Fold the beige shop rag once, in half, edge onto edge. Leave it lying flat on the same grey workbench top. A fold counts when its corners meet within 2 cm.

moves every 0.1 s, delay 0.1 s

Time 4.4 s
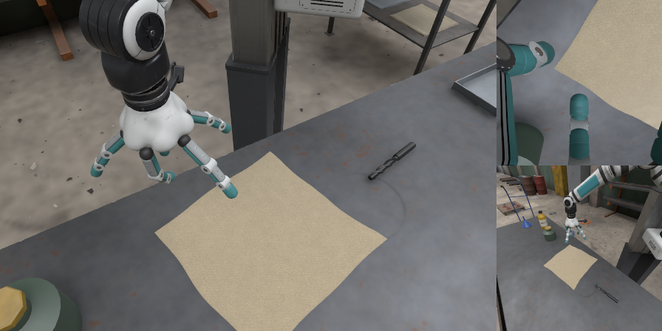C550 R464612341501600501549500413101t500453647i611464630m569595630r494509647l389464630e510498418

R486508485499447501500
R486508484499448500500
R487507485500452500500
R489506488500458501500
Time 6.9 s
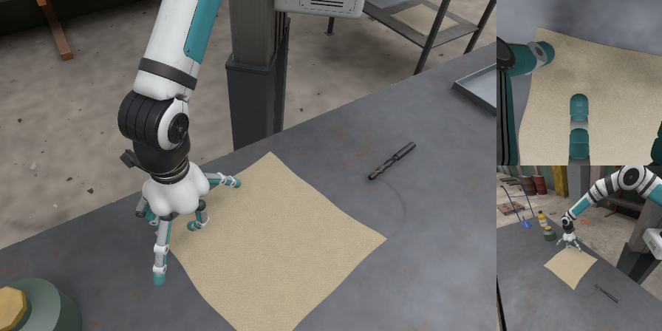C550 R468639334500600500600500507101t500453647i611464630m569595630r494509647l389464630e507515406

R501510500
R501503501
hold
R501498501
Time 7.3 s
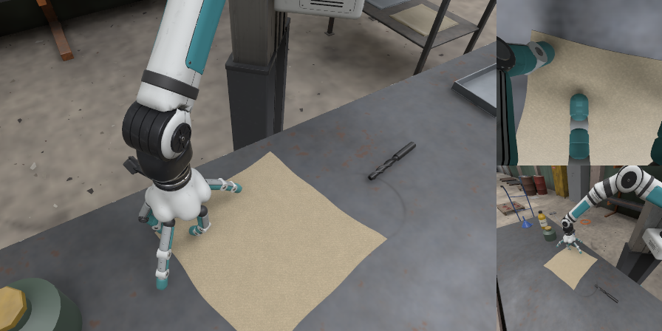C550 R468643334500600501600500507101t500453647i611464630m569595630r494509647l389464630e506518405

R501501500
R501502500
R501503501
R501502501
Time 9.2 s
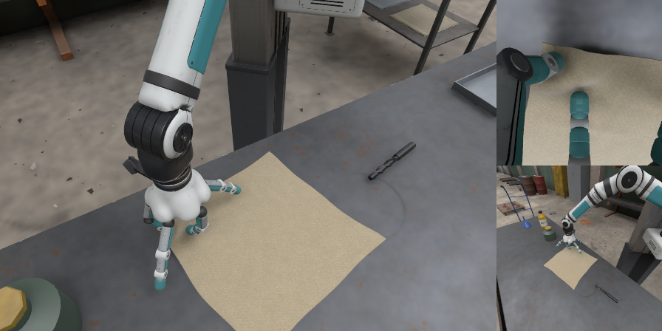C550 R467643333498600500600502506089t500466650i611464630m569595630r497505645l389464630e507518405

Rt500519497
Rt500520494
Rt500517494
Rt500511496
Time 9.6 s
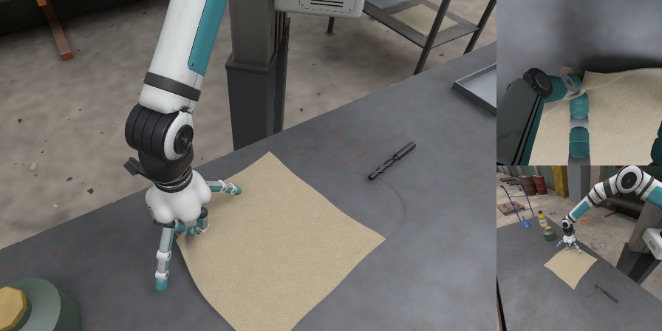C550 R468644333499600500600501507074t500490646i611464630m569595630r496506646l389464630e507518404

hold
hold
hold
R501499501500500500500
R502496503
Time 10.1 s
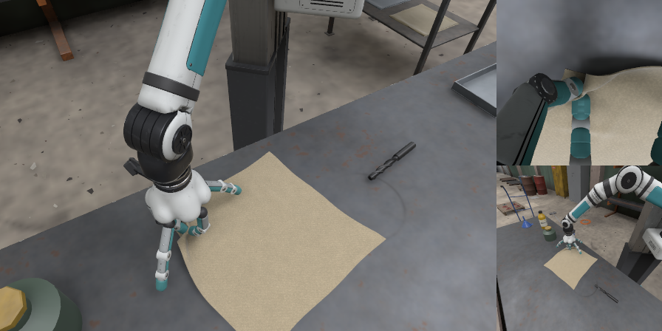C550 R468644333499600500600501507073t500492646i611464630m569595630r496508646l389464630e506518404

R506484507
R509470511
R512462516
R516462521500500499500
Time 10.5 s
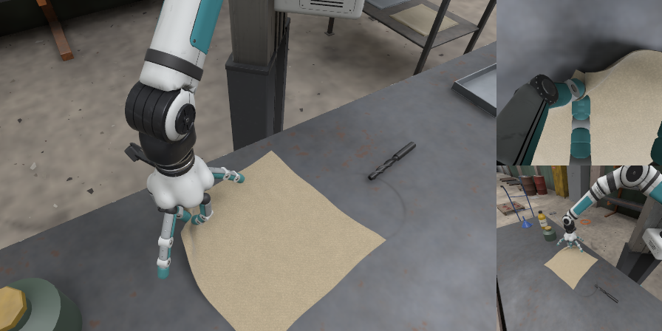C550 R470635337499600500600501506073t500494645i611464630m569595630r495510647l389464630e508512407

R522467525
R527474528
R532483530
R534490531
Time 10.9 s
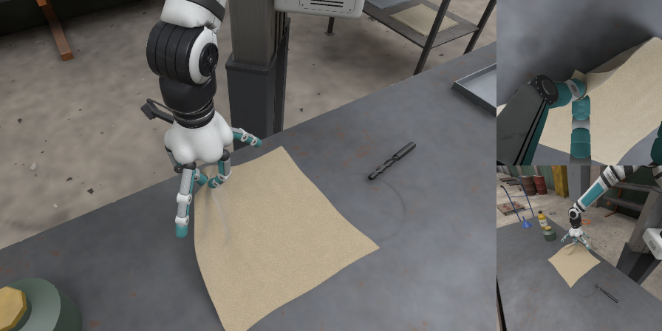C550 R480623348500600499600500506073t500494645i611464630m569595630r495510647l389464630e514496417

R535496531
R536500529
R532502525
R526503519501500499500
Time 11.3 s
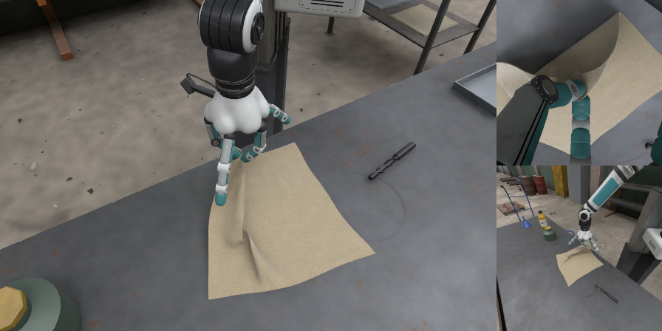C550 R495622360500600499600500506073t500494645i611464630m569595630r495510647l389464630e522486425

R515501511
hold
hold
R500500500
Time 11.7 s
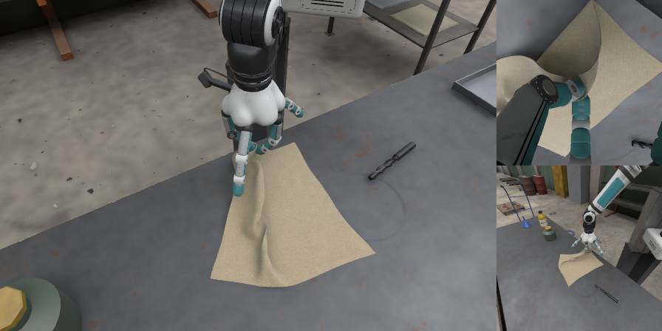C550 R500622364500600500600500506073t500494645i611464630m569595630r495510647l389464630e525484428

hold
hold
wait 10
R510497507
R520496514
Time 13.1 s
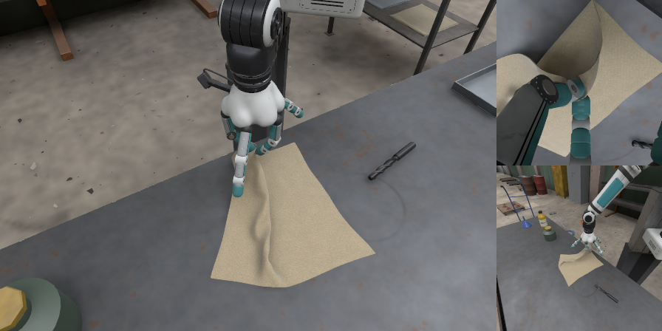C550 R500622364501600500600499506073t500495645i611464630m569595630r495510647l389464630e526484428

R527499518
R530505520
R530514517
R528523514
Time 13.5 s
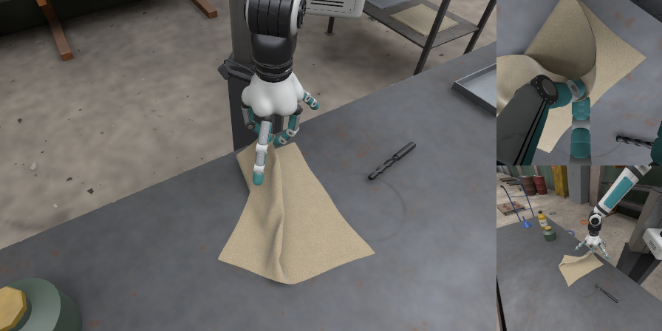C550 R510623371500600500600500506073t500495645i611464630m569595630r495510647l389464630e530481432

R524530512
R520532510500500500500
R516528507
R512523506
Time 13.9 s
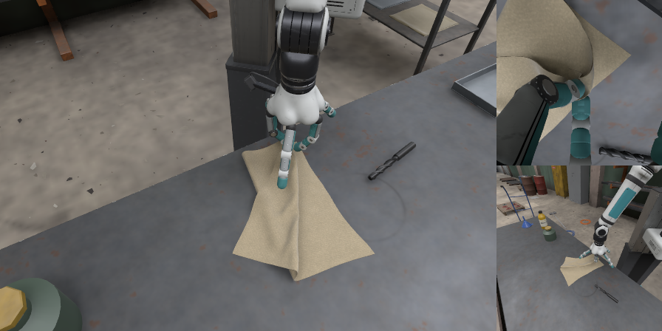C550 R520635376500600500600500506073t500495645i611464630m569595630r495510647l389464630e532484426

R506513504
hold
hold
hold
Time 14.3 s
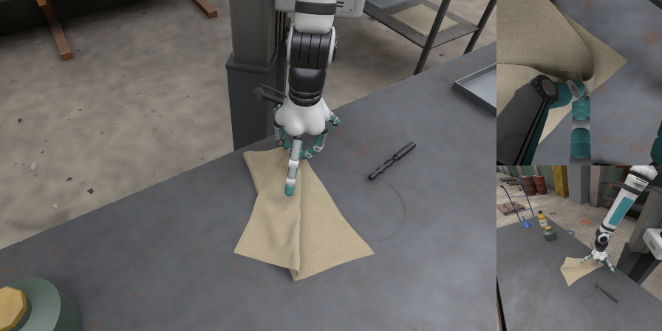C550 R523641378500600500600500506073t500495645i611464630m569595630r495510647l389464630e532487421

hold
hold
Rt500489500r494505501
hold
Rt500489499r494506501
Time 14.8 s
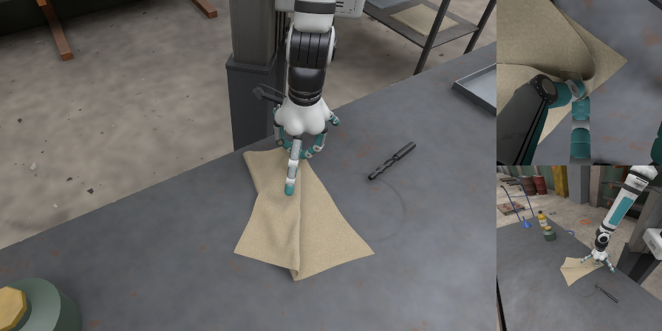C550 R523641378500600500600500506075t500493645i611464630m569595630r494510647l389464630e532487421

Rt500486501r498502499
Rt500483502
Rt500483503r500500499
Rt500489501
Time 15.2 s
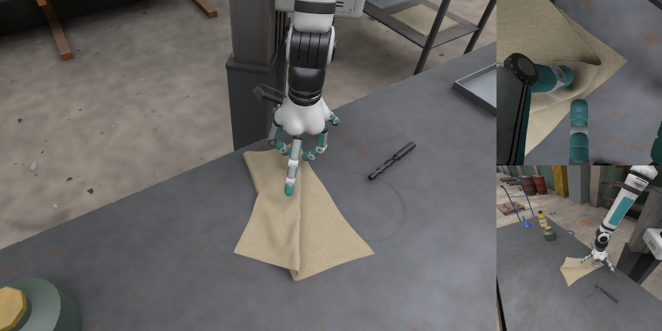C550 R523641378500600500600500506091t500474646i611464630m569595630r489514647l389464630e532487421

hold
hold
hold
hold
R500489501
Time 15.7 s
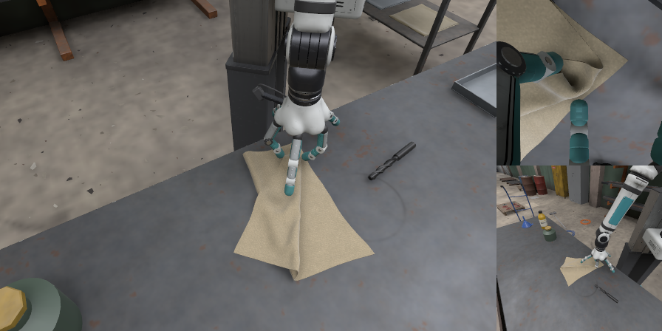C550 R523641378500600500600500506099t500463647i611464630m569595630r489515647l389464630e532487421

R498478501
R490473502
R484475503500500501500
R488484502
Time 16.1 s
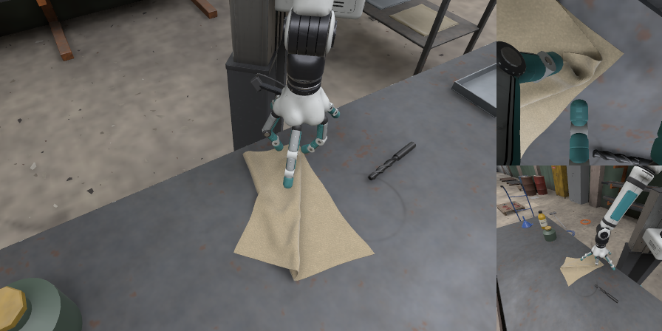C550 R521634378500600500600500506099t500463647i611464630m569595630r489515647l389464630e533483427

R496494501
hold
hold
R494495488500496500500
